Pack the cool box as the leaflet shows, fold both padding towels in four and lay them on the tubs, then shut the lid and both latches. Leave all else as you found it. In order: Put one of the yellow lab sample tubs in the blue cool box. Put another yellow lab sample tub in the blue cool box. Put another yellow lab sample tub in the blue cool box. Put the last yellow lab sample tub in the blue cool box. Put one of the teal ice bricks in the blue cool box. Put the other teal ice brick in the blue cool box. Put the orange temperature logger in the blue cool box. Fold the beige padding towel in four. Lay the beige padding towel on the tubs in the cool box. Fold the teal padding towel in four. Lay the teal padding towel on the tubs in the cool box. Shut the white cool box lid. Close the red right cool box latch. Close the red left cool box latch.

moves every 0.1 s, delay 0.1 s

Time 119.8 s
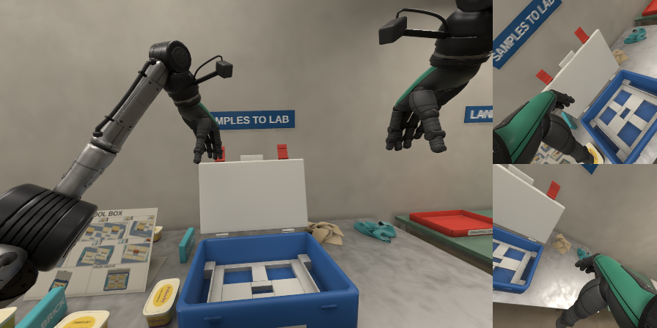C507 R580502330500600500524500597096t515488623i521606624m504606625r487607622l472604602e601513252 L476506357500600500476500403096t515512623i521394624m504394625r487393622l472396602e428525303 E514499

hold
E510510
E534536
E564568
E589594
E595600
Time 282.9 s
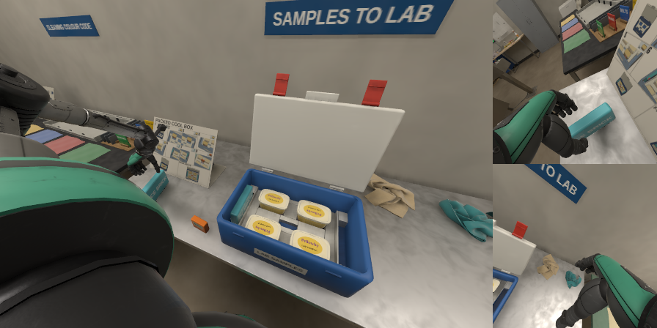C539 R620491309500600500557500582096t515488623i521606624m504606625r487607622l472604602e604499225 L391619389506599509598496482056t515488624i521418625m504418625r487417621l473415609e406517312 E535538

L493506501
hold
hold
hold
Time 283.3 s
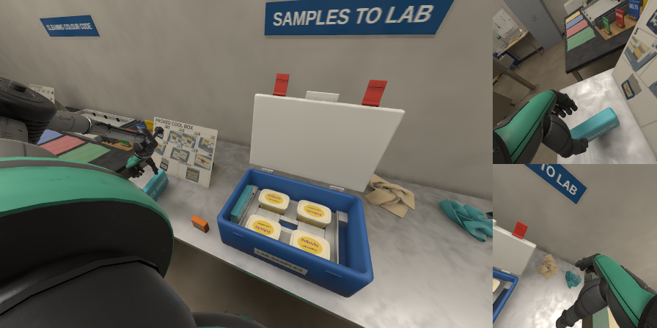C539 R620491309500600500557500582096t515488623i521606624m504606625r487607622l472604602e604499225 L387622390505599510599496486056t515488624i521418625m504418625r487417621l473415609e404523312 E535538

hold
L500504500500501500500
L501509499
L502516499500502500500
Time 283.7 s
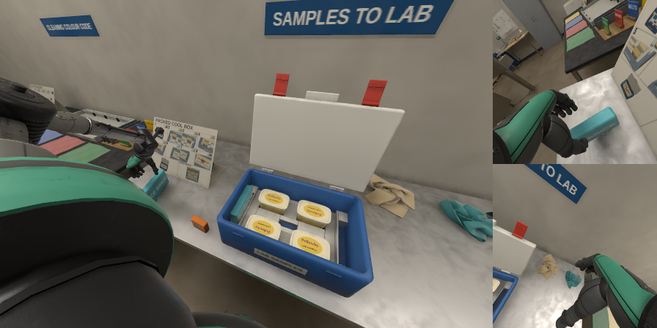C539 R620491309500600500557500582096t515488623i521606624m504606625r487607622l472604602e604499225 L388623390505599510599496485056t515488624i521418625m504418625r487417621l473415609e404523312 E535538

L502519499500502500500
L502521499500502500500
L501520500500502500500
L500517499500502500500
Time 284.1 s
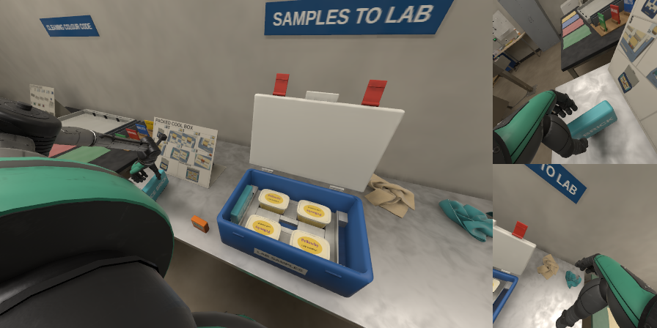C539 R620491309500600500557500582096t515488623i521606624m504606625r487607622l472604602e604499225 L388631389505599509598496482056t515488624i521418625m504418625r487417621l473415609e402531311 E535538

L500512499
L500506500501501500500
L501502500
hold
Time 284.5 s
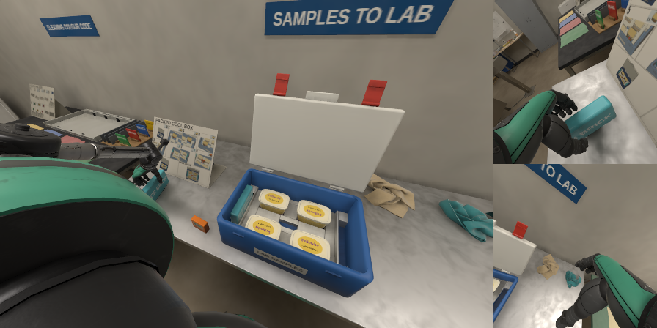C539 R620491309500600500557500582096t515488623i521606624m504606625r487607622l472604602e604499225 L388635389505599510598496480056t515488624i521418625m504418625r487417621l473415609e399540308 E535538

hold
L500500500t500497500i500503500m500503500r501503500l500504500
Lt500491500i500509500m500508500r501509500l500509500
Lt500488500i500512500m500512500r500512500l500513500
Lt500489500i500512500m500512500r500512500l500513500
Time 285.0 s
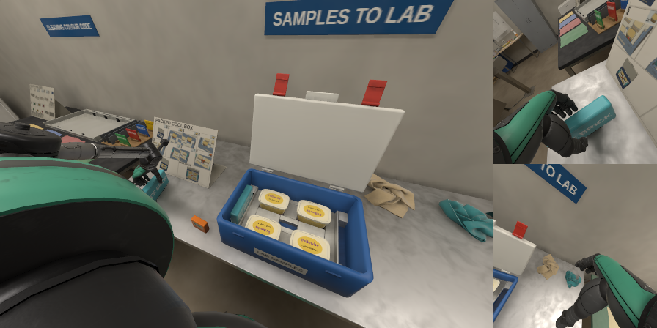C539 R620491309500600500557500582096t515488623i521606624m504606625r487607622l472604602e604499225 L388635389506599510598496480050t515486624i521421625m504421625r488420621l473419609e399540309 E535538

Lt500490500i500502500m500512500r500511500l500512500
Lt500491500i500496500m500512500r500511500l500510500
Lt500497500i500497500m500501499r500504500l500503500
Lt501490497i500509499m501503498r500501500
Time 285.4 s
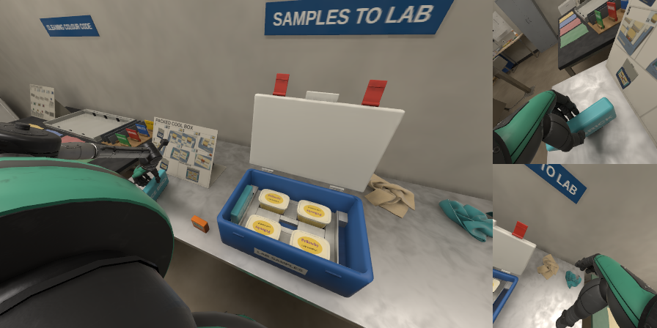C539 R620491309500600500557500582096t515488623i521606624m504606625r487607622l472604602e604499225 L388635389505599510598497480030t515475625i521428625m503433626r488434622l473435609e400540309 E535538

Lt502476492i500517497m501505497r500503499
Lt503469488i500520495m501510496
Lr501506498
Lt502470489i499519495m500513496l500502500
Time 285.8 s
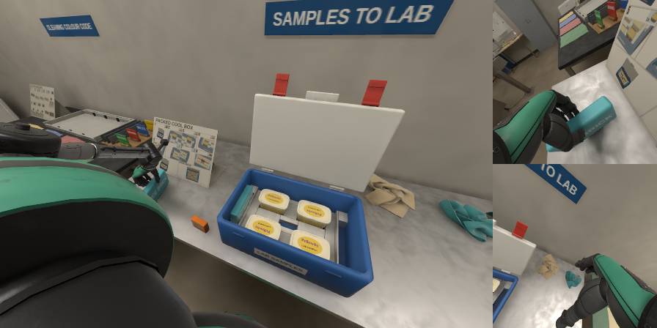C539 R620491309500600500557500582096t515488623i521606624m504606625r487607622l472604602e604499225 L388635389506599510598496480026t516472624i521431625m504432626r487434622l473435609e400540308 E535538

hold
hold
Lt502470488
hold
hold
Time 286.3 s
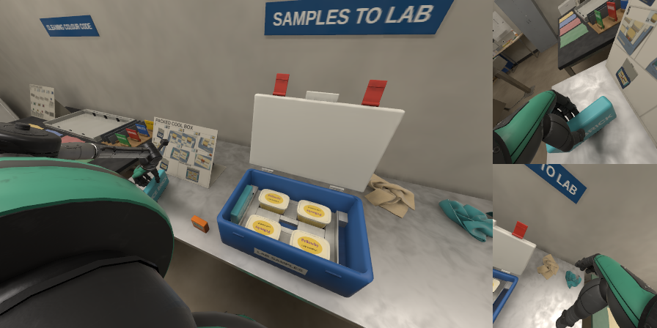C539 R620491309500600500557500582096t515488623i521606624m504606625r487607622l472604602e604499225 L389635389506599510598496480025t516473624i520432626m503433626r488435622l473437609e400540309 E535538

L501491500
L502481499
L503467500500501500500
L505457499500501500500
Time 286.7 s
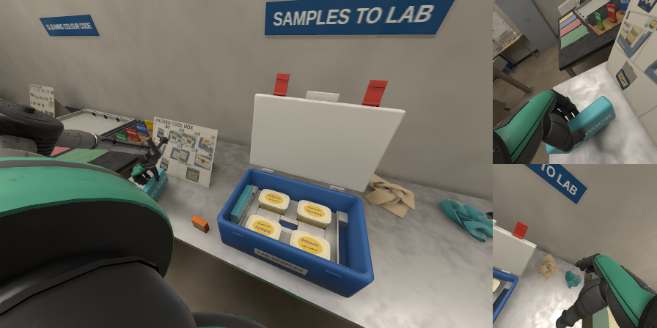C539 R620491309500600500557500582096t515488623i521606624m504606625r487607622l472604602e604499225 L389631389506599510598496480025t517472624i520432626m503433626r488435621l473437609e402532311 E535538

L508454497500502500500t500470488r500504499e513452500
L511456496500503500500e512458497
L516460495500504500500
L521464494499504500500
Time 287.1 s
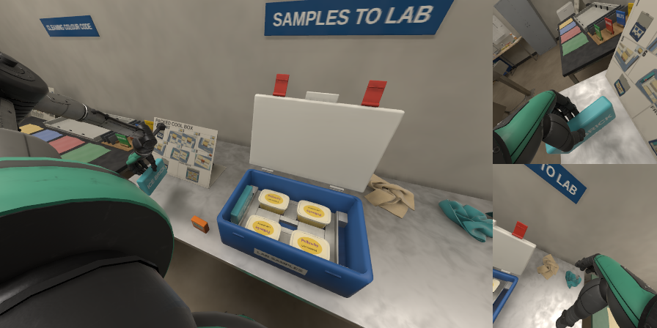C539 R620491309500600500557500582096t515488623i521606624m504606625r487607622l472604602e604499225 L393614388506599511597496477025t517472624i520432626m503433626r488435621l473437609e407513312 E535538

L527467494499504500500
L532469494499504501500
L537472493500505500500
L540477492500505500500t499470488e510481494
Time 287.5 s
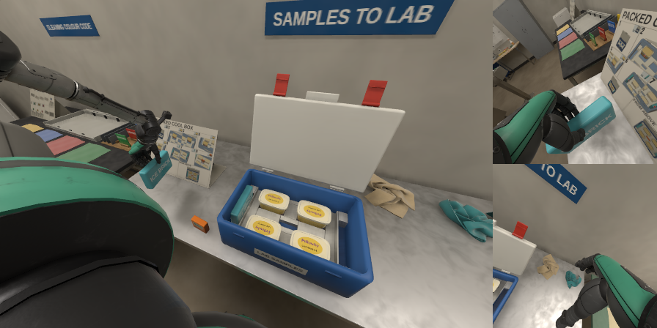C539 R620491309500600500557500582096t515488623i521606624m504606625r487607622l472604602e604499225 L404602385506599510596497471025t517472624i520432626m503433626r488435621l473437609e411501308 E535538

L542484492500506500500e511485498
L542490492500507500500e510490500
L542492492500507500500e508493501
L542492491499507500500e508494502
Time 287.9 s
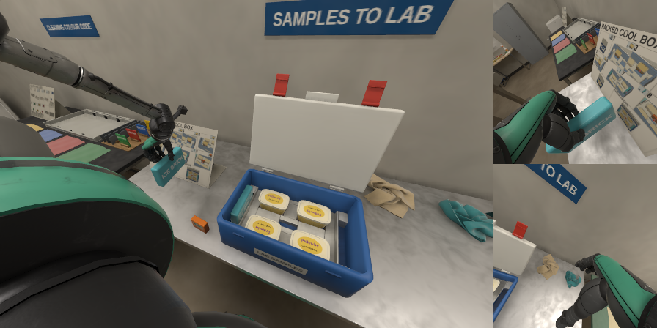C539 R620491309500600500557500582096t515488623i521606624m504606625r487607622l472604602e604499225 L421596382507599509593497463025t516473624i520432626m503433626r487435622l473437609e415495307 E535538

L543492491499507499500e509494503
L542494490500507499500
L542497491500506499500
L541497492500506500500
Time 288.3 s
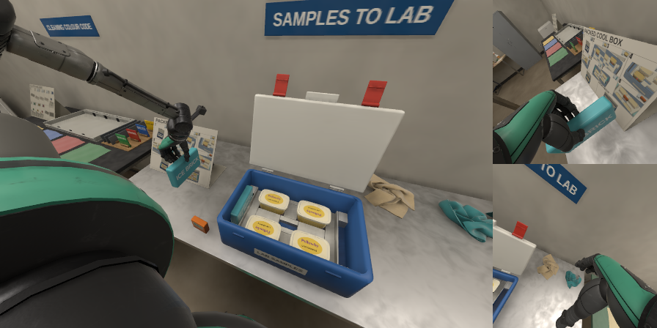C539 R620492309500600500557500582096t515488623i521606624m504606625r487607622l472604602e604499225 L439594379508599508589497454025t516473624i520432626m503433626r487435622l473437609e418493308 E535538

L541498492500506500500e515500510
L540499492500506500500e511504510
L534498493500504499500e503509509
L524498494500503499500t499470488i500518494m501512495e500508506
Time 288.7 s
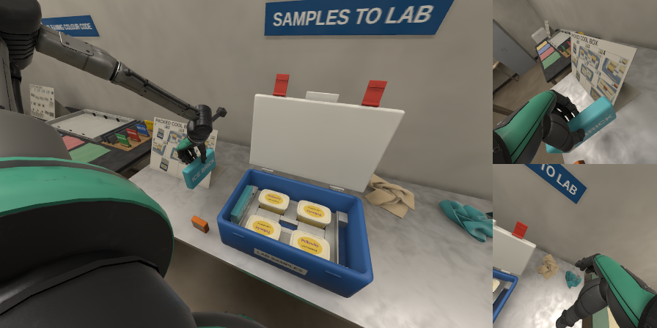C539 R620491309500600500557500582096t515488623i521606624m504606625r487607622l472604602e604499225 L455594376508599508585497447025t516473624i520432626m503433626r487435622l473437609e423493312 E535538

L512497496
L504498498
hold
hold
B500499500
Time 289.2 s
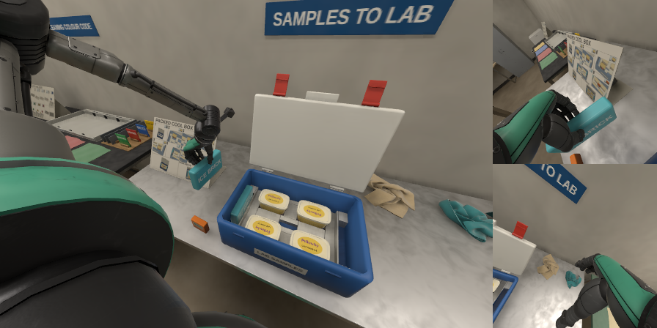C539 R620491309500600500557500582096t515488623i521606624m504606625r487607622l472604602e604499225 L460594374509599508584497446025t515473624i520432625m503433626r487435622l473437609e424495314 E535538

B501493503
B504481508
B506467515
B508456520
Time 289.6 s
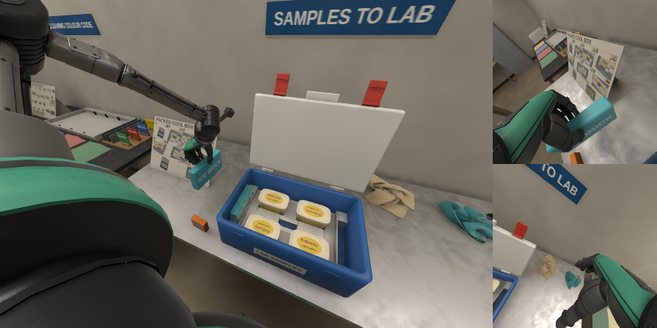C539 R620491309500600500557500582096t515488623i521606624m504606625r487607622l472604602e606499224 L461594374509599507584496446025t515473624i520432625m503433626r487435622l473437609e426495313 E535538

B510447523
B511442525
B511441526
B511443526
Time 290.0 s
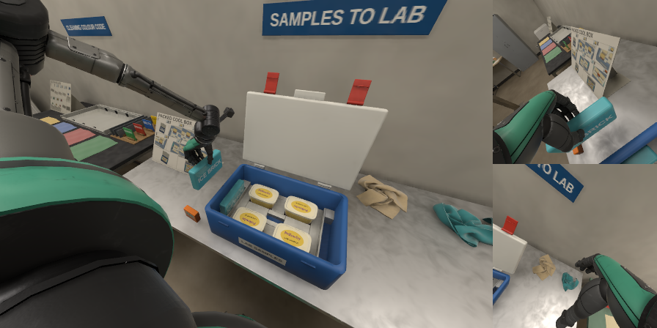C539 R620491309500600500557500582096t515488623i521606624m504606625r487607622l472604602e604499225 L460594375509599508584497446025t515473624i520432625m503433626r487435622l473437609e423495314 E535538

B510449523
B508458519
B506470513
B503483508
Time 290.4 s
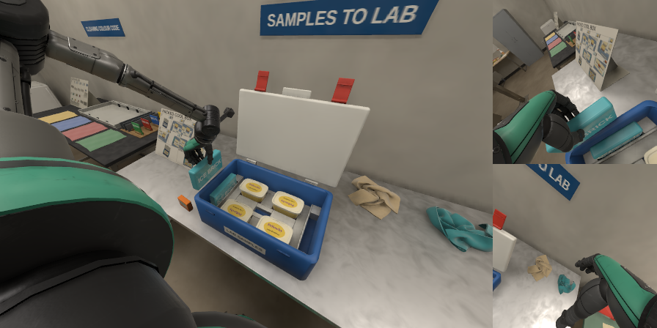C539 R620492309499600500557500582096t515488623i521606624m504606625r487607622l472604602e603499225 L460593375509599508584497446025t515473624i520432625m503433626r487435622l473437609e423495314 E535538

Lt499470488
hold
hold
hold
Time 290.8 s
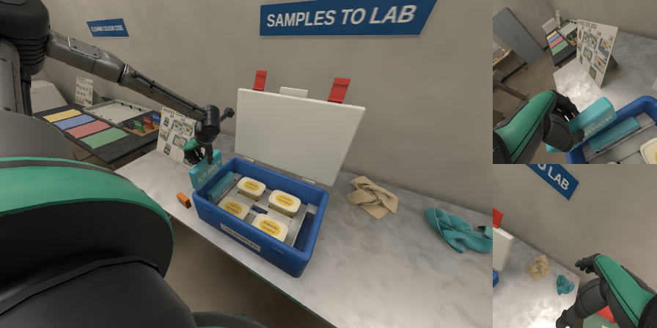C539 R620491309499600500557500582096t515488623i521606624m504606625r487607622l472604602e604499225 L460594375509599508584497446025t515473624i520432625m503433626r487435622l473437609e424495314 E535538

hold
hold
hold
hold
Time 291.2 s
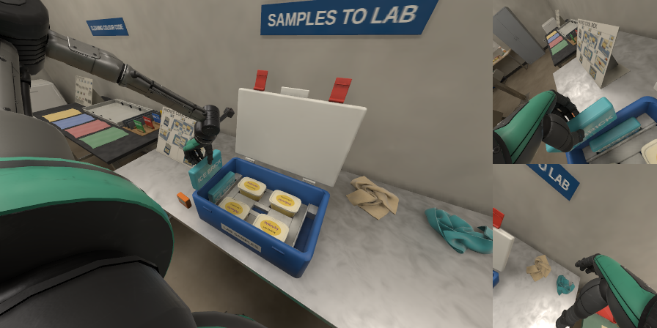C539 R620491309500600500557500582096t515488623i521606624m504606625r487607622l472604602e604499225 L460594375509599507584497446025t515473624i520432625m503433626r487435622l473437609e423495314 E535538

hold
hold
E497501
E480503
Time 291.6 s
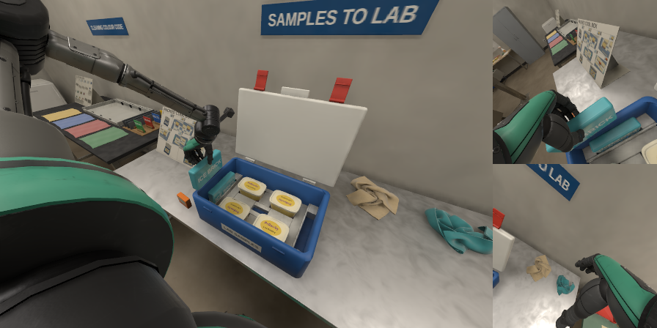C539 R620491309500600500557500582096t515488623i521606624m504606625r487607622l472604602e605499225 L460594374509599507584496446025t515473624i520432625m503433626r487435622l473437609e424495313 E535538

E456506
E439508
E443507
hold
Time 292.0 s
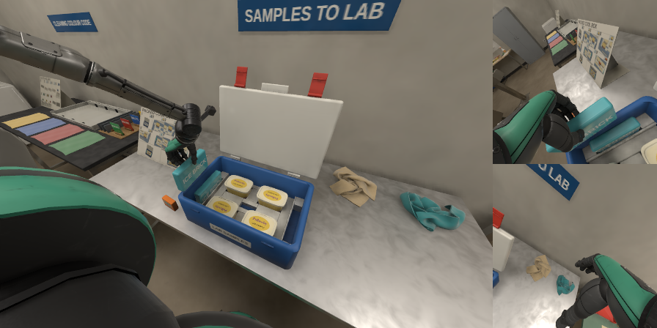C540 R609491324500600500546500589096t515488623i521606624m504606625r487607622l472604602e604499239 L441593368508599509590497457025t515473624i520432625m503433626r487435622l473437609e413495303 E528539

hold
hold
hold
hold
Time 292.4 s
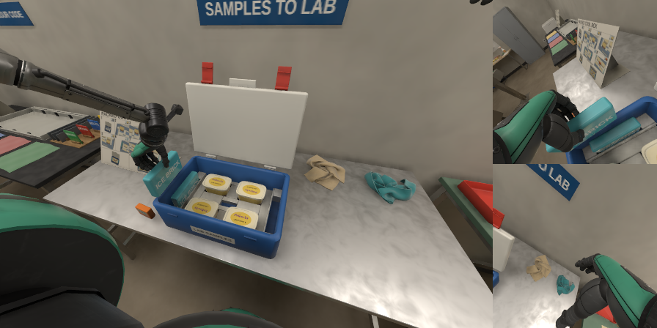C541 R596491337500600500534500594096t515488623i521606624m504606625r487607622l472604602e602498252 L424593360507599509595497469025t515473624i520432625m503433626r487435622l473437609e404494291 E520540

hold
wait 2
L498497499
L495495499500499500500
L491492499
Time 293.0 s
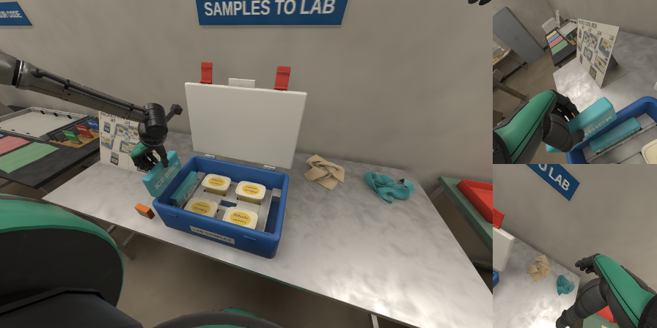C541 R596491338500600500534500594096t515488623i521606624m504606625r487607622l472604602e602498252 L423593359507599509595497469025t515473624i520432625m503433626r487435622l473437609e404494291 E520540

L486489498500498500500e490502489
L482488497500498500500e486503486
L479488496500497500500e485504484
L477487495501497500500e484504482
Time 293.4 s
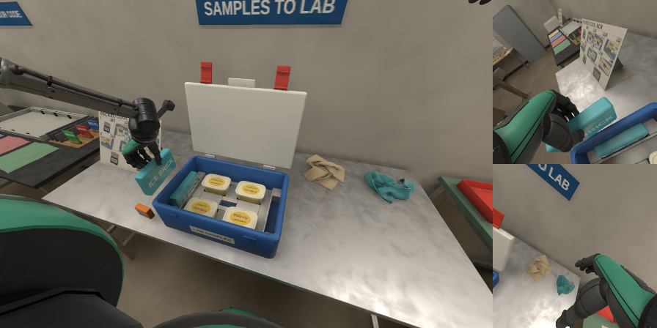C541 R596491338500600500534500594096t515488623i521606624m504606625r487607622l472604602e601498252 L418590359507599509596496472025t515473624i520432625m503433626r487435622l473437609e400495287 E520540

L476488492500497501500e482507480
L477488491500497501500e481509479
L478491490e481512479
L481493489500498500500e481516479
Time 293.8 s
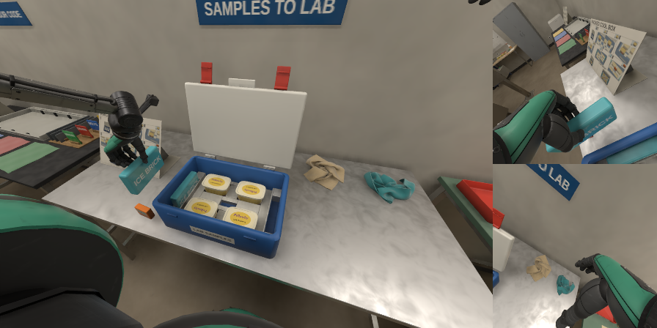C541 R596491338500600500534500594096t515488623i521606624m504606625r487607622l472604602e602498252 L408585356506599510597497476025t515473624i520432625m503433626r487435622l473437609e393498279 E520540

L485496489e481519481
L489499489e482523483
L494501491500501500500t500471489e484525486
L501504492500503500500e486528489
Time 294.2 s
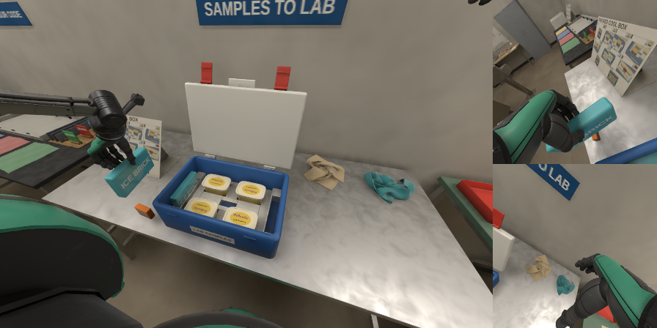C541 R596491338500600500534500594096t515488623i521606624m504606625r487607622l472604602e602498252 L402584352506599510597496477025t514473624i520432625m503433626r487435622l473437609e385505271 E520540

L506503495501504501500e488528493
L510503497501505501500e491528497
L514502499500506500500e493527500
L517502500500507500500e495526502
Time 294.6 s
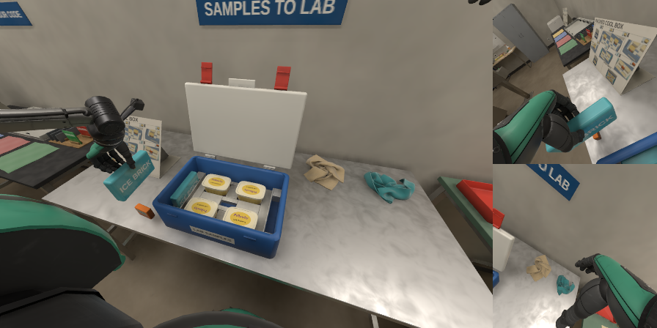C541 R596490338500600500534500594096t515488623i521606624m504606625r487607622l472604602e602498252 L403586350506599511596497472025t514473624i520433625m503433626r487435622l473437609e380517267 E520540

L519499502500508500500e497522504
L520497504500508500500e499520507
L521495504500508500500e500518508
L520494505501508500500e501514508
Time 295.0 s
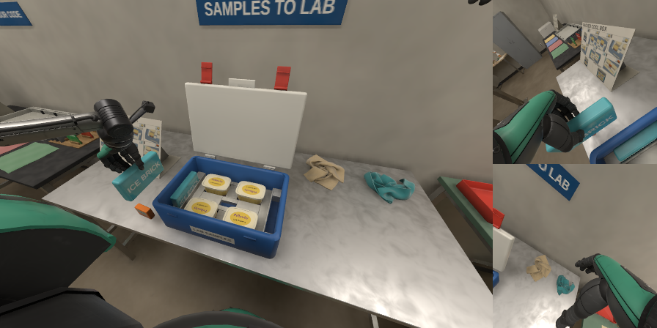C541 R596491338500600500534500594096t515488623i521606624m504606625r487607622l472604602e602498252 L410587351507599510592497462025t514473624i520433625m503433626r487435622l473437609e379526269 E520540

L518494504500507500500e502511509
L516493504500506499500e502509508
L515492504500506499500e502507507
L512492503500505500500
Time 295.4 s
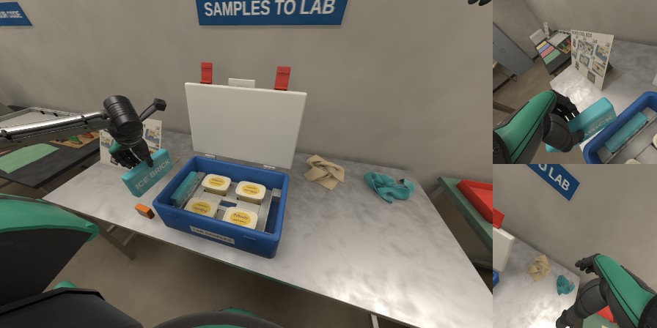C541 R596491338500600500534500594096t515488623i521606624m504606625r487607622l472604602e602498252 L418585353509599509588497453025t514473624i520433625m503434626r487435622l473437609e379531272 E520540

L510493502500504500500
L507495501501503500500
L504496501
L501497500500501500500
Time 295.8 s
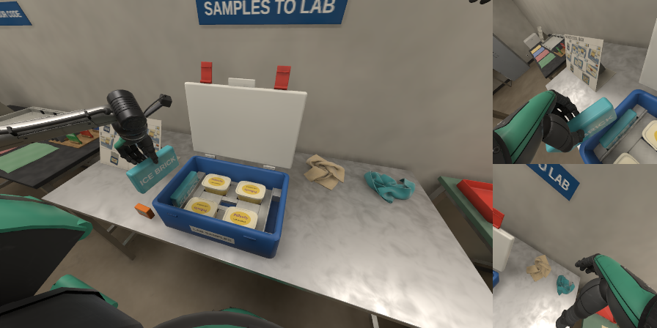C541 R596490338500600500534500594096t515488623i521606624m504606625r487607622l472604602e601498252 L422582354509599509585497447025t514473624i520433625m503434626r487435622l473437609e380532274 E520540

hold
hold
hold
L510501501500499500500
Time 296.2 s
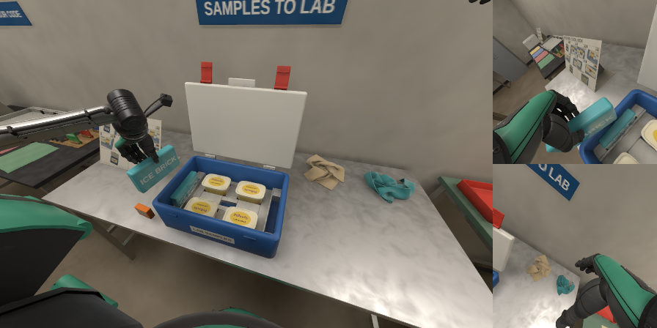C541 R596490338500600500534500594096t515488623i521606624m504606625r487607622l472604602e602498252 L423582354509599509585497447025t514473624i520433625m503433626r487435622l473437609e380532275 E520540

L521504502500498499500
L534507504500497499500t501471489r500505498
L542507506499497498500
L547506505499497498500e524511540
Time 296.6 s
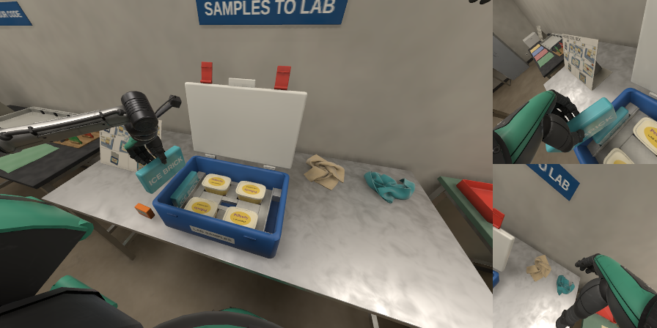C541 R596490338500600500534500594096t515488623i521606624m504606625r487607622l472604602e602498253 L430584355510599509586496449025t514473624i520433625m503434626r487435622l473437609e383535281 E520540

L548505503499496498500e526509538
L547505502500496498500e529509536
L547508500499496498500e531512534
L546506498499496498500e532510531
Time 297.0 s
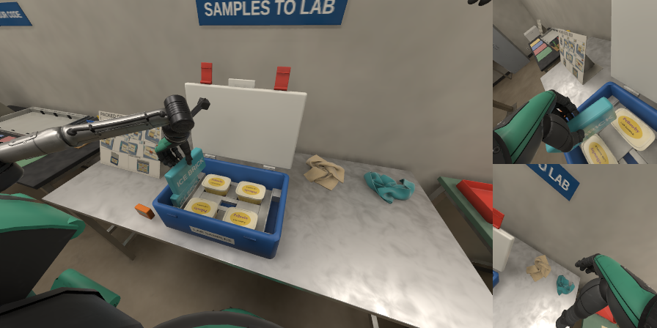C541 R596491338500600500534500594096t515488623i521606624m504606625r487607622l472604602e602498252 L449588357513599508588493454025t515473624i520433625m503434626r487435621l473437609e393540297 E520540

L545504496499496498500
L545503495499497497500
L547503493499498496500
L548503490499498495500e533500520
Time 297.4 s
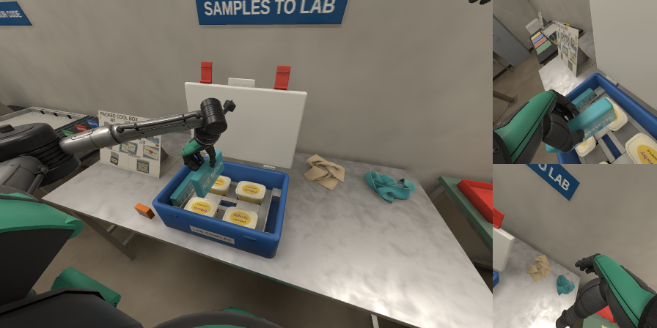C541 R596490338500600500534500594096t515488623i521606624m504606625r487607622l472604602e601498252 L468590356515599507590489459025t515473624i520433625m503434626r487435621l473437609e406544309 E520540

L547503486499499495500e531490518
L545502485499499495500e531489516
L544501485498499495500e531491514
L545501487498499495500e534494513
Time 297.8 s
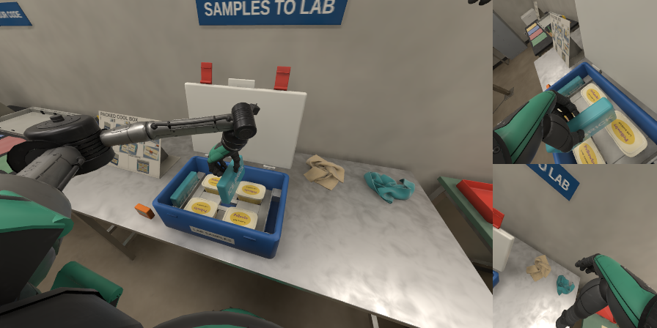C541 R596491338500600500534500594096t515488623i521606624m504606625r487607622l472604602e602498252 L488592351521598507591483461025t515473624i520433625m503434626r487435621l473437609e420543316 E520540

L546500489498499494500e536498511
L546505490498499494500
L543510490498500493500
L532515492499500494500
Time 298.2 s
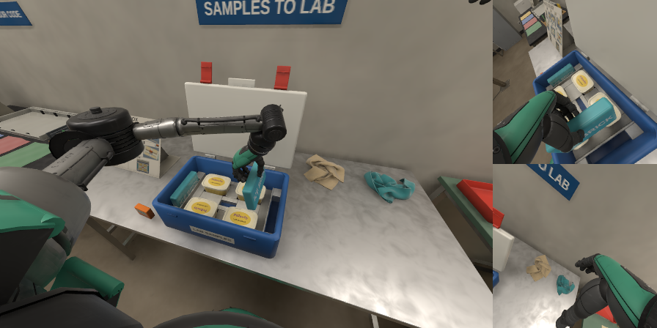C541 R596490338500600500534500594096t515488623i521606624m504606625r487607622l472604602e601498252 L507593346528596504590475463025t515473624i520433625m503434626r487435621l473437609e434542321 E520540

L519516494499500496500
L507510497
hold
L499498500500500499500
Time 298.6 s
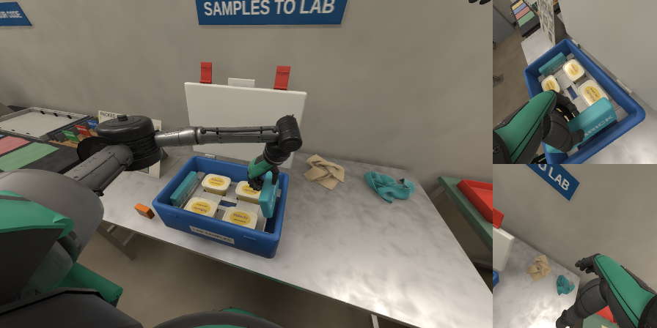C541 R596490338500600500534500594096t515488623i521606624m504606625r487607622l472604602e601498252 L517600344533594502588470464025t515473624i520433625m503434626r487435621l473437609e441546322 E520540

hold
hold
L500499499
hold
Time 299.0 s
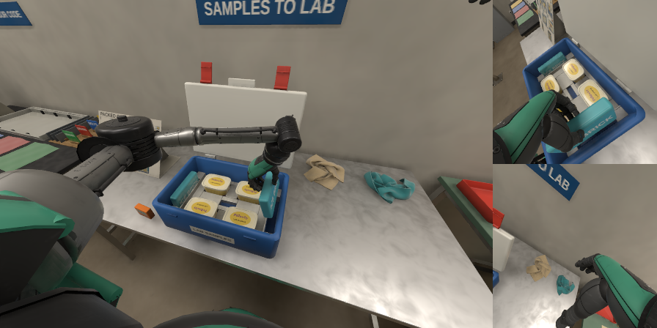C541 R596490338500600500534500594096t515488623i521606624m504606625r487607622l472604602e601498252 L517600344534594502588469464025t515473624i520433625m503434626r487435621l473437609e441546321 E520540

hold
L500498499
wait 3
L500502499
L500505498
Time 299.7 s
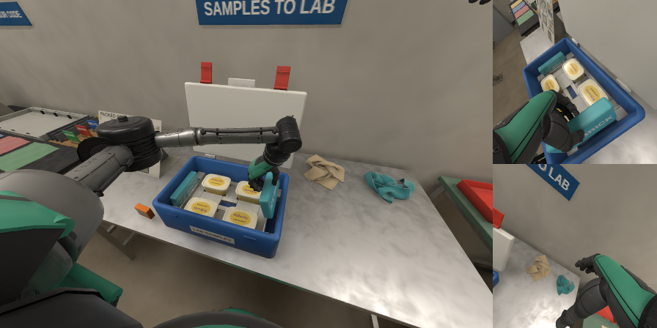C541 R596490338500600500534500594096t515488623i521606624m504606625r487607622l472604602e601498252 L517600344534594502588469464025t515473624i520433625m503434626r487435621l473437609e441546321 E520540

L500511497
L502514497
L503517497
L503516497
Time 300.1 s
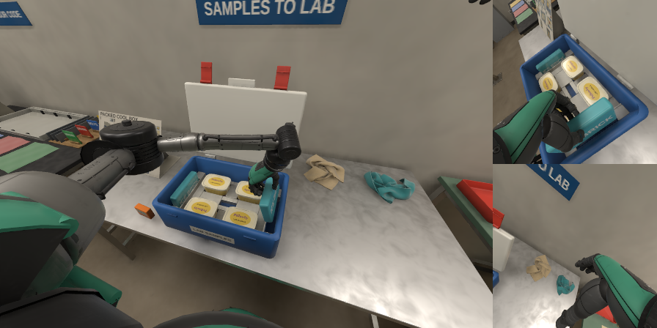C541 R596490338500600500534500594096t515488623i521606624m504606625r487607622l472604602e601498252 L518605343534594502588469464025t515473624i520433625m503434626r487435621l473437609e441548321 E520540

L502517498
L501517498e502504499
L501517498
L502516498
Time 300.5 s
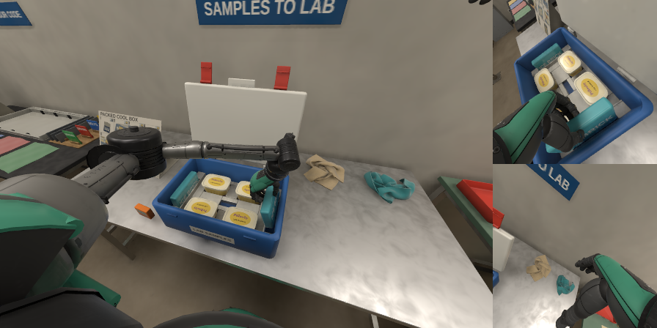C541 R596491338500600500534500594096t515488623i521606624m504606625r487607622l472604602e601498252 L519613342533594502588470464025t515473624i520433625m503434626r487435621l473437609e443552321 E520540

L502514498
L501510499
hold
hold
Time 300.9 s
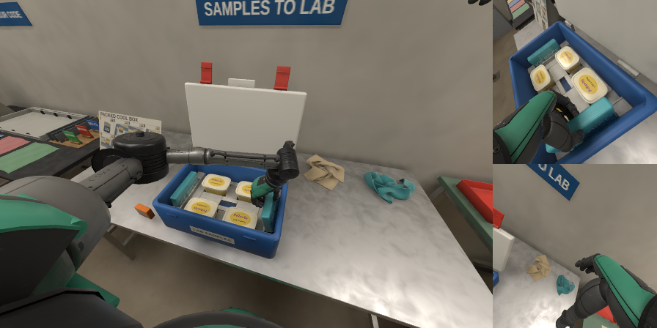C541 R596491338500600500534500594096t515488623i521606624m504606625r487607622l472604602e601498252 L520619342534594502588470464025t515473624i520433625m503434626r487435621l473437609e444554320 E520540

L499498499
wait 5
L500498500
hold
hold
hold
L500498500
hold
L501500501
L502501501
